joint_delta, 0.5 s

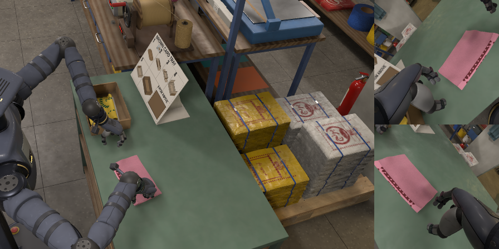R joints 93 61 -99 115 77 -57 31, 499 -207 942, -15 -2 -99, 87 48 -14, 45, tips 15 17 124, 24 77 126, 6 77 126, -10 40 66, -21 39 60. L joints 110 37 -116 125 65 -64 84, 455 91 954, -13 3 -99, -97 19 14, 44, tips 15 -17 124, 24 -76 125, 7 -76 125, -10 -41 66, -21 -40 59. Torso joints 677. Base. Camera 245 -1033 2270, 31 62 -72, 93 -34 11

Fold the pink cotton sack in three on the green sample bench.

R483488495507447520553491t500506499i500497499m500497499l500500501 L483468488494452486571488t500490498i500505499m499505499r500500499l500500500 B500500500
